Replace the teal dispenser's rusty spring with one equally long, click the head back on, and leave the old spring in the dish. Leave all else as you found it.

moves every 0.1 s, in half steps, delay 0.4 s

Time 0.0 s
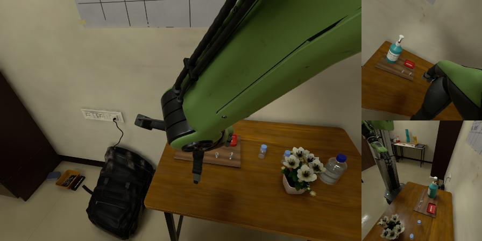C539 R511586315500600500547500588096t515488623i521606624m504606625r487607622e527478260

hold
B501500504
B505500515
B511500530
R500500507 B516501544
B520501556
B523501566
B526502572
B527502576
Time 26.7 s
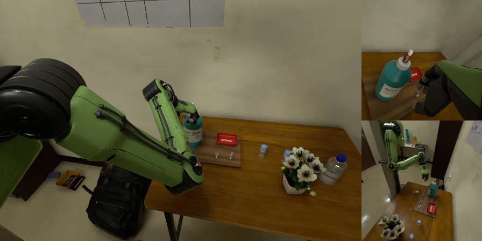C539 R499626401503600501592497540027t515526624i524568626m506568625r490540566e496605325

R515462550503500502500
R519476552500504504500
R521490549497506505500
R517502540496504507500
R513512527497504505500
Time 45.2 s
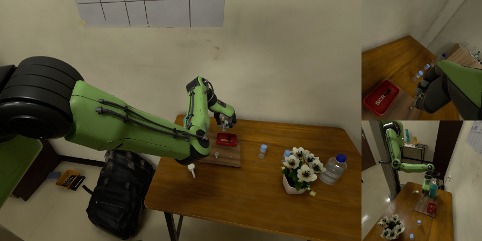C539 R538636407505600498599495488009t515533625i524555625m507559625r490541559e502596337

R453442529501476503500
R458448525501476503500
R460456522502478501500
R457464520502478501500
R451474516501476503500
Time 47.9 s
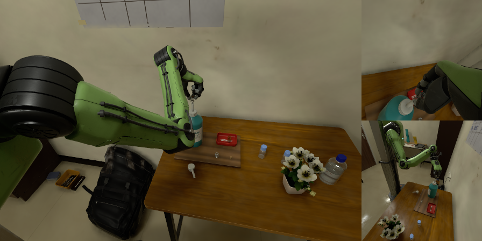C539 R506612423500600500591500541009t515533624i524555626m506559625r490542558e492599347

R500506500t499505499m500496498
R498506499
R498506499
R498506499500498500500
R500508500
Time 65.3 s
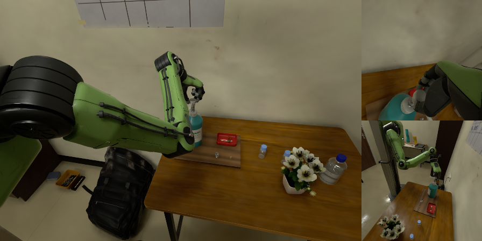C539 R506616423500600501590499543023t515527624i524565625m506566625r490543556e492600345

R500514500
R501516498
R501516498
R500518500
hold
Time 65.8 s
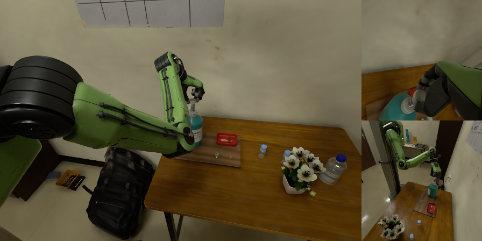C539 R506617423500600501590499543023t515527624i524565625m506566624r490543556e492600345

hold
R502514501
R502510501
R502506501
R502502501
R502500501
R502498501
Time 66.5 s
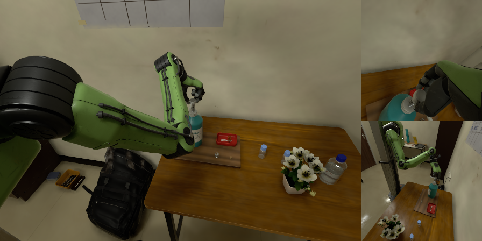C539 R506617423500600502590499543023t515527624i524565625m506566624r490543556e492600345

R500496500500502500500
hold
R500494500
hold
hold
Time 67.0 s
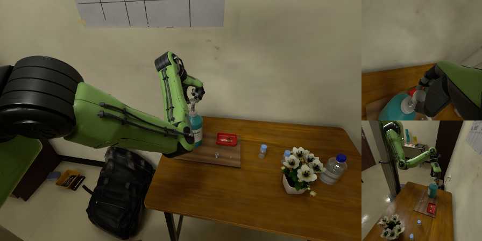C539 R506616423500600501590500543023t515527624i524565625m506566625r490543556e492600345

R500496500
R498498499t502520494i498488496m500491497
Rt501507499i499496499m500497499
Rt500499500i500501500m500501500
Rt500498500i500502500m500502500
Rt500498500i500503500m500503500
Rt500497500i500504500m500504500
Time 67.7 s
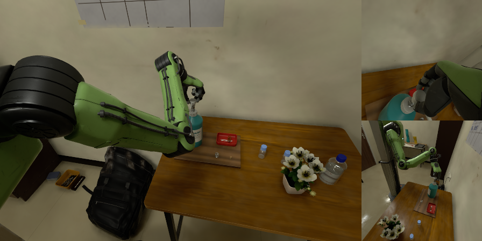C539 R506616423500600501591500542025t515526625i524565626m506566625r490543556e492600345

Rt500489500i500512500m500512500r500498504
Rt500490500m500509500r500499505
Rm500506500r500499505
Rt500498500r500499506
Ri499501500r500499505
Rr500499504
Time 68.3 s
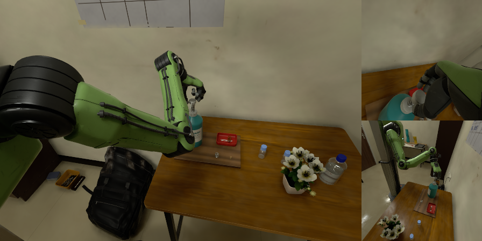C539 R506616423500600501591500542046t515516625i524577626m506578625r490541559e492600345

hold
hold
R500496500
R501490503
R501482503500502500500
R500478500499504502500
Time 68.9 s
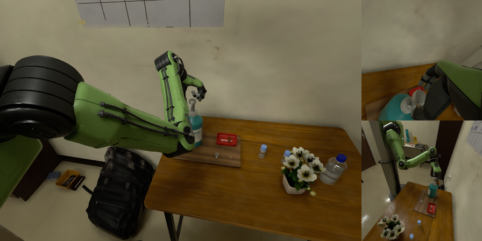C539 R506616423500600501591500542050t514514625i523579626m506579625r490540566e492600345

R500474500
R499474502
R497478501
R498480499501500498500
R497478493503494495500
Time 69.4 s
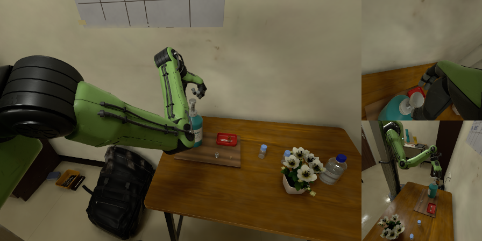C539 R506611423499600500592501540050t514514625i523579626m506579625r490540566e492598347

R493474488504488490500
R486468481506482487500
R482462476506476483500
R479462470506476483500
R478466467508480484500
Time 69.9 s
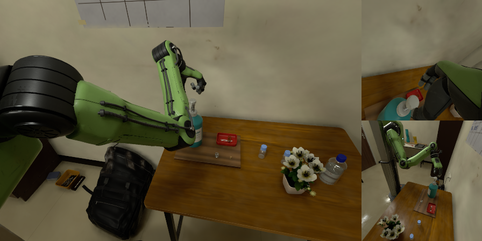C539 R506605422503600502590497544050t514514625i523579626m506579625r490540566e493597348

R478472467509482487500
R477478466508484488500
R476482463509486489500
R474486459508488491500
R475490461507488493500
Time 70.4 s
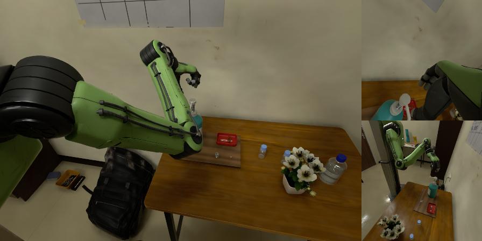C539 R501596415516598511578480559050t514514625i523579626m506579625r490540566e498598340

R478492464506490494500
R483494475505492496500
R486496484502494497500
R493498493
R497500498
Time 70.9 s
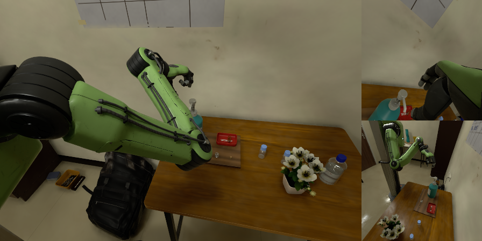C539 R495593405523595521569469566050t514514625i523579626m506579625r490540566e504597330

hold
hold
hold
hold
hold
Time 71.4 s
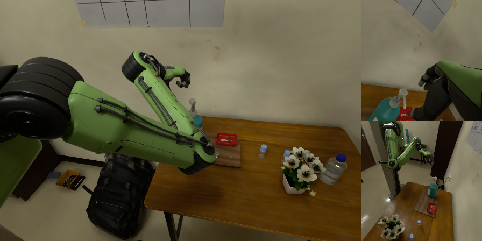C539 R493592403524595522566467567050t514514625i523579626m506579625r490540566e504597328

hold
hold
hold
hold
hold
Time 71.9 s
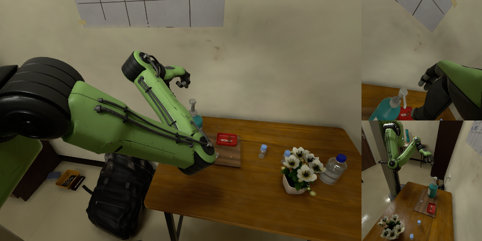C539 R494592403524595522566468567050t515514625i523579626m506579625r490540566e504597328

done
